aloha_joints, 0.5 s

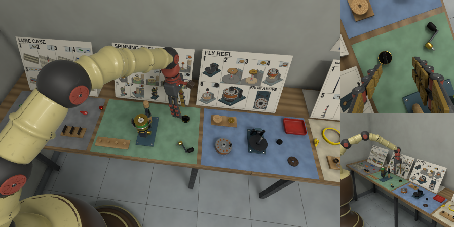R joints 47 45 13 64 -17 60 -94, 482 -588 125, -21 -14 -97, -81 58 9, 62. Torso joints 158. Base. Camera -58 -470 932, 54 -7 -84, -17 -99 -2
[0.823, 0.791, 0.232, 1.115, -0.292, 1.055, -1.635, 0.47, 0.158, 0.000, 0.000, 0.000]

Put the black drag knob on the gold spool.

[0.928, 0.877, 0.208, 1.045, -0.021, 0.998, -2.504, 0.47, 0.158, 0.000, 0.000, 0.000]
